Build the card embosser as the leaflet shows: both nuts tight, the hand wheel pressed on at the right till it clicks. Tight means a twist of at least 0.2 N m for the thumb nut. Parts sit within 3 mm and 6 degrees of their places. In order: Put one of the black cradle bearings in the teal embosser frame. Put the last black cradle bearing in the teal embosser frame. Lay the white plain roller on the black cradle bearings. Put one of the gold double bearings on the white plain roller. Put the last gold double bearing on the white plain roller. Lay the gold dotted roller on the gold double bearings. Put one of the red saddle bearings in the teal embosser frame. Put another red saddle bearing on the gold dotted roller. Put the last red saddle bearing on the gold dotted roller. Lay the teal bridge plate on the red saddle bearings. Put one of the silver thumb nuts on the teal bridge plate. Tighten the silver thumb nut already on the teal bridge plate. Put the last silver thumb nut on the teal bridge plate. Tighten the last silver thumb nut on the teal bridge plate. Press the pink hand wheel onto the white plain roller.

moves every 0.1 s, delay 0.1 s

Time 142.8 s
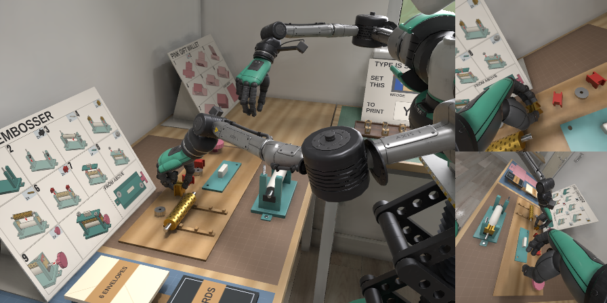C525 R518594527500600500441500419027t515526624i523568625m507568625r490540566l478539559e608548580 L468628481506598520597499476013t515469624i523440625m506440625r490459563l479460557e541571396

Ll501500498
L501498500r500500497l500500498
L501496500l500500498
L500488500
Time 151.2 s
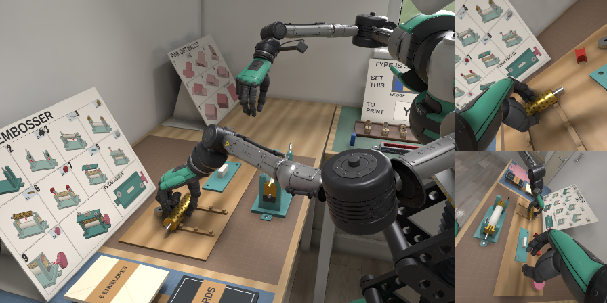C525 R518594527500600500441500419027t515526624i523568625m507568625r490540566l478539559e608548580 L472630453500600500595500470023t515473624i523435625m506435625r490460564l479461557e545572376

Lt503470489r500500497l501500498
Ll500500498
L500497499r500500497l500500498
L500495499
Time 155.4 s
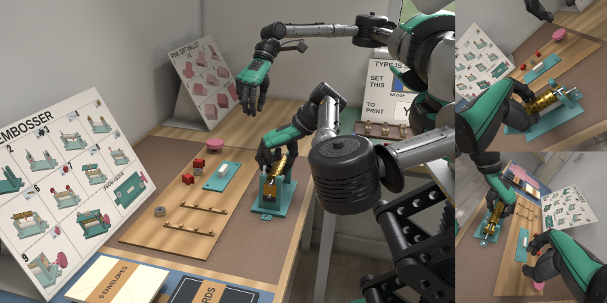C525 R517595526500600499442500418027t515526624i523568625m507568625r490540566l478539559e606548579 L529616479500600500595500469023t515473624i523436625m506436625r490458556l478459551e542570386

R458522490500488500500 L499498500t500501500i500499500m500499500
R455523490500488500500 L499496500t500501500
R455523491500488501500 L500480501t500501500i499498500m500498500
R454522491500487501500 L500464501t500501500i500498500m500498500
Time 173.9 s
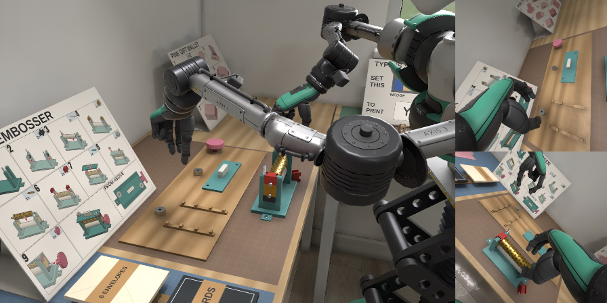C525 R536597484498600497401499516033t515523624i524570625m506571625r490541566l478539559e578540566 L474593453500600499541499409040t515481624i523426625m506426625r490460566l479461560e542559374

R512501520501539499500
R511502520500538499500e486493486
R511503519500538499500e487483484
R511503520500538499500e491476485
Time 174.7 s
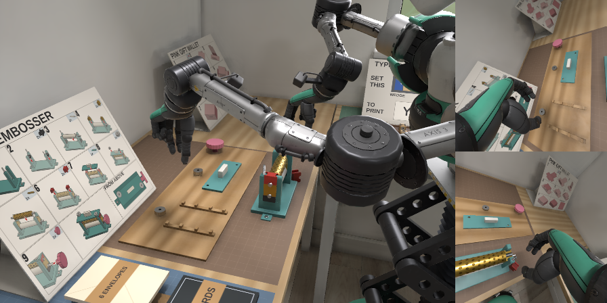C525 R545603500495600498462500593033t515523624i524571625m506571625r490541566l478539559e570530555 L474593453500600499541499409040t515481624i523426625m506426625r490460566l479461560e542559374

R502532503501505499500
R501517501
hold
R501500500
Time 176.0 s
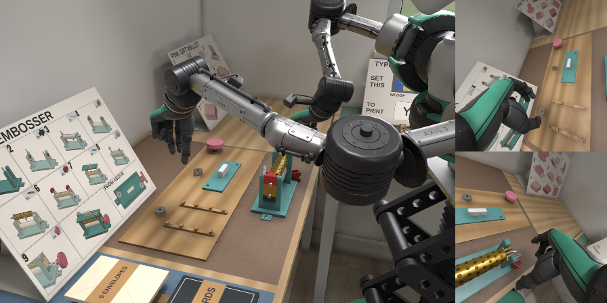C525 R546613501496600499470499595064t515492624i517601626m505543584r490541566l478539559e567533553 L474593453500600499541499409040t515481624i523426625m506426625r490460566l479461560e542559374

Rm500500495
R500501500t500502501i500497501m500500498
R501507501t500508501i500491501
R502514501500501500500t500511501i500488501
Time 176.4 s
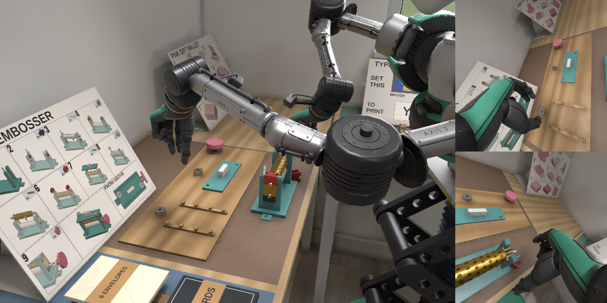C525 R546613501496600499469499595070t515488623i515603625m506544575r490541566l478539559e567533553 L474593453500600499541499409040t515481624i523426625m506426625r490460566l479461560e542559374

R502519501499501501500t500513501i500489500
R501521500i500490499
R501522500i500490500
R501522500t500503498i500489500e493508492
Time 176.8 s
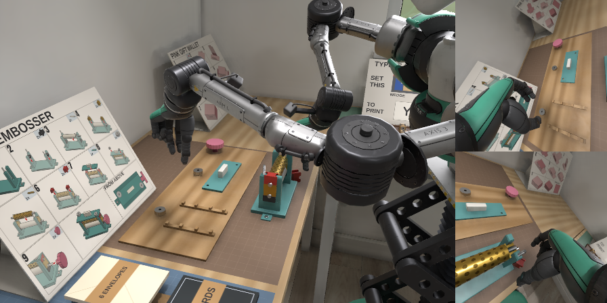C525 R546621501496600499470500596047t516504626i515587625m506544574r490541566l478539559e565538552 L474593453500600499541499409040t515481624i523426625m506426625r490460566l479461560e542559374

R501521501t500507499i500488500e494507493
R499518500t500510500i500489500e495508494
R500511500t499511500i499495500e498507498
Rt499511500i499496500
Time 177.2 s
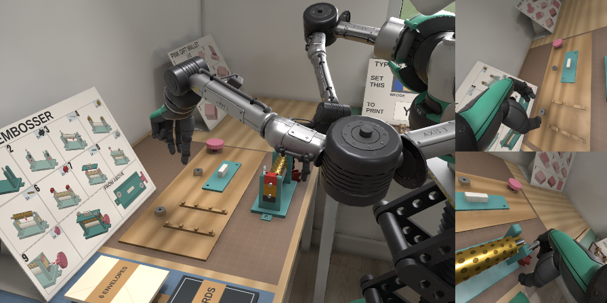C525 R546629502496600499470500596035t516509624i515575625m506544574r490541566l478539559e563541550 L473593453500600499541499409040t515481624i523426625m506426625r490460566l479461560e542559374

Rt500510500i500498500
Rt500501499i500494499
Rt501509498i502486497m500500498r500500498l501500499
R499499500t500503500i500495500m501500500r500499500l500500501
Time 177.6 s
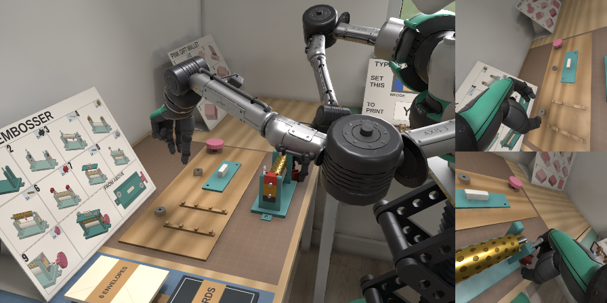C525 R546630502496600499470500595021t515520624i515569625m506544574r490541566l478539559e563541550 L474593453500600499541499409040t515481624i523426625m506426625r490460566l479461560e542559374

Ri500498501m500500501
R499499500t500502501i499501502m500500501r500500501l500500501
Rt500504500i500496500
Rt500505500i500494500
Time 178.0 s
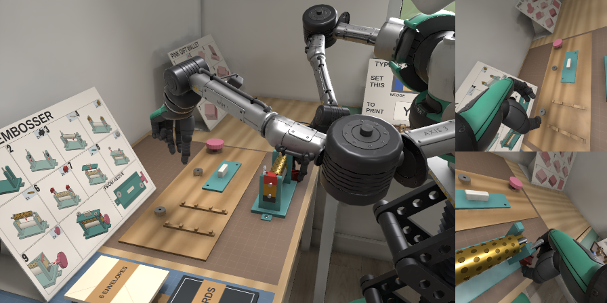C525 R546630502496600499470500595015t515524624i515565626m506543574r490540566l478539560e563541550 L474593453500600499541499409040t515481624i523426625m506426625r490460566l479461560e542559374

Rt500505500i501494500
Rt499505500i500495500
Rt500502499
R500498500t501511497i502488496m500500498r500500498l500500498
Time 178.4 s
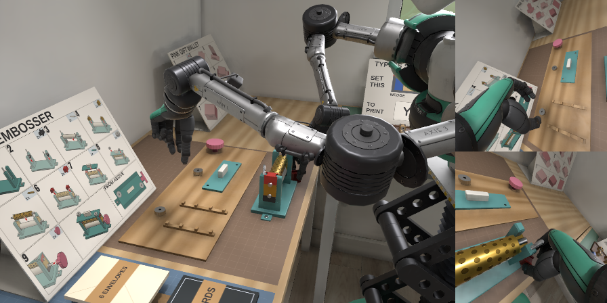C525 R546630502495600499470500596008t515529625i516560626m506543574r490540566l479539560e563541550 L474593453500600499541499409040t515481624i523426625m506426625r490460566l479461560e542559374

R501496500t502520493i504479491m500500497r500500497
R503493502501500499500t503525491i505475488m500500497l501500497
R507492505501499497500t503525491i504477489m500500497r500500497
R504491510501496497500t503526491i504476489m500500497r500500497l501501497
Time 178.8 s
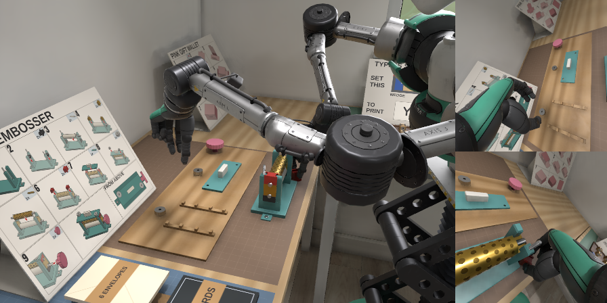C525 R546628502496600499470500596006t515529624i517557625m506544572r490540563l479539558e563541551 L474593453500600499541499409040t515481624i523426625m506426625r490460566l479461560e542559374

R494492515501494499500m500500497
R483493520500492500500m500500497r500500497l500500498
R476494523500491501500m500500497r500500497l500500498e523498526
R472494526499490502500e529507530
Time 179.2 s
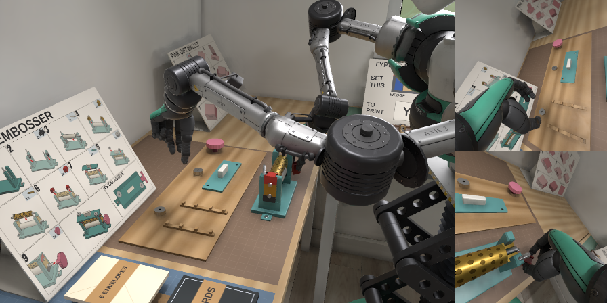C525 R544625507498600500463500593006t515530624i516557625m506544568r490540560l479540555e569538556 L474593453500600500541500409040t515481624i523426625m506426625r490460566l479461560e542559374

R471495527498489504500m500500497r500501498l500501498e534514532
R471495528496487507500e542519533
R473496527494484511500e552522535
R477496525490482514500m500501498r499501499l500501499e563522533
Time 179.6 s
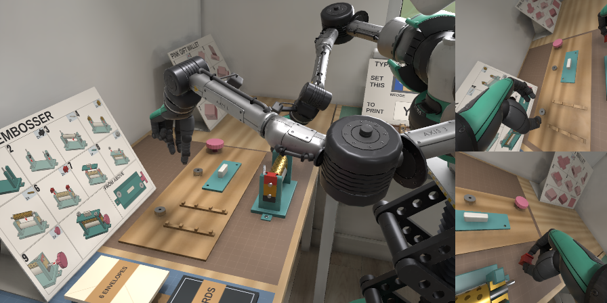C525 R533623518494600496449501586006t515530624i516557625m507544565r491541558l479541552e582542569 L473593453500600499541500409040t515481624i523426625m506426625r490460566l479461560e542559374

R482498520486480517500
R486498517482479519500
R489499516480478519500r500501499
R489500517477478518500
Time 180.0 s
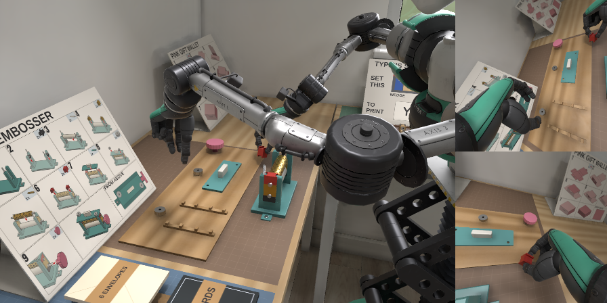C525 R524622526478594475428501570006t515530624i516557625m507545563r490542557l478542552e608549580 L474593453500600499541500409040t515481624i523426625m506426625r490460566l479461560e542559374

R489501517475477517500
R490502515476479513500
R491500511482485509500
R493497507490493506500
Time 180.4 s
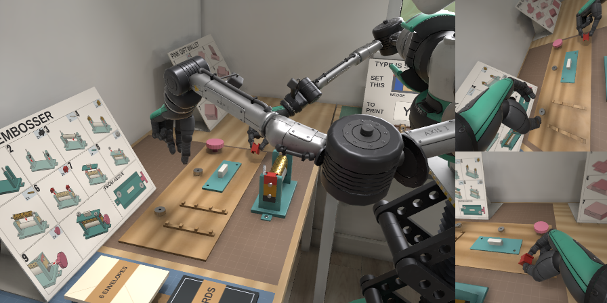C525 R519622531473573437409502541006t515530624i516557625m507545563r490542556l478542551e626553581 L474593453500600499541499409040t515481624i523426625m506426625r490460566l479461560e542559374

R496497503496498503500
hold
hold
hold
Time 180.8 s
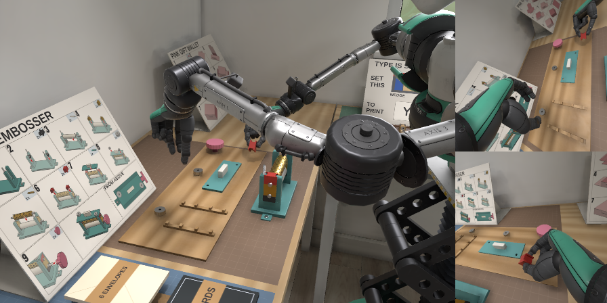C525 R518621532473568432408501538006t515530624i516557625m507545563r490542556l478542551e625553581 L474593453500600499541499409040t515481624i523426625m506426625r490460566l479461560e542559374

hold
R501500500
Rt504526490r500501499l500500499
hold
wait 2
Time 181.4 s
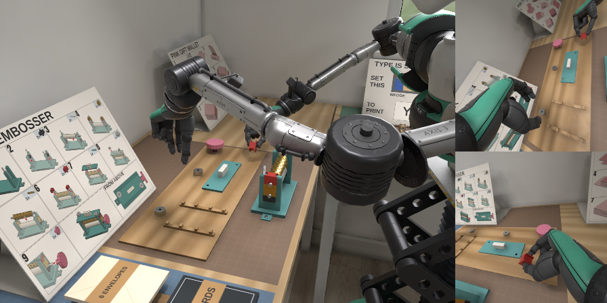C525 R518621532473568432408501538006t515530624i516557625m507545563r490543556l478542551e625553581 L474593453500600499541499409040t515481624i523426625m506426625r490460566l479461560e542559374

hold
hold
Re500500501
Re500500501
Re500500501
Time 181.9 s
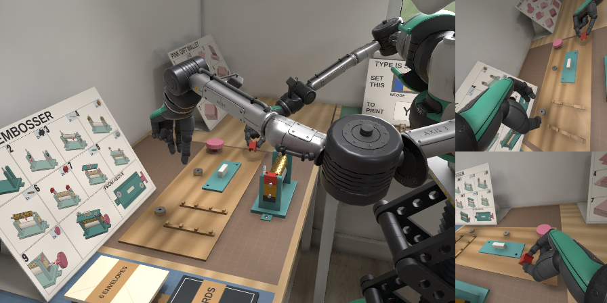C525 R518622532473568432408501538006t516530624i516558625m507545563r490543556l478542551e625553581 L474593453500600499541499409040t515481624i523426625m506426625r490460566l479461560e542559374

Re500499501
Re500499501
Re499499501
Re500500501
